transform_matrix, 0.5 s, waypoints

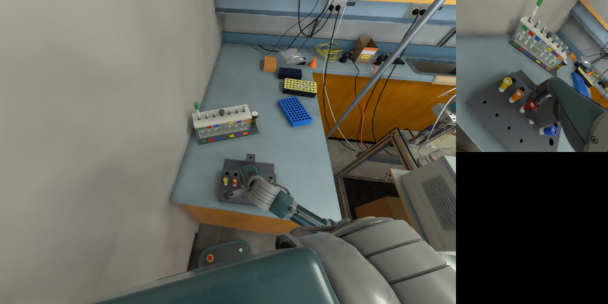R 355 -142 82, 4 1 -100, 100 -7 4, 7, tips 15 36 124, 24 58 125, 6 58 125, -10 40 63, -21 39 57. Base. Head -13 58. Camera 118 -19 737, 52 -11 -85, -22 -98 0
matrix: 0.073 0.996 0.045 0.355 0.997 -0.073 0.009 -0.142 0.012 0.044 -0.999 0.082; gripper: 0.007; thumb: 0.015 0.036 0.124; index: 0.024 0.058 0.125; middle: 0.006 0.058 0.125; ring: -0.010 0.040 0.063; little: -0.021 0.039 0.057
base: 0.000 0.000 0.000
head: -0.221 1.012

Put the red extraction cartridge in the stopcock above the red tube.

matrix: 0.040 0.998 0.046 0.402 0.999 -0.041 0.013 -0.131 0.014 0.045 -0.999 0.146; gripper: 0.000; thumb: 0.016 0.043 0.121; index: 0.023 0.055 0.124; middle: 0.006 0.055 0.124; ring: -0.010 0.040 0.059; little: -0.021 0.040 0.053
head: -0.222 1.012
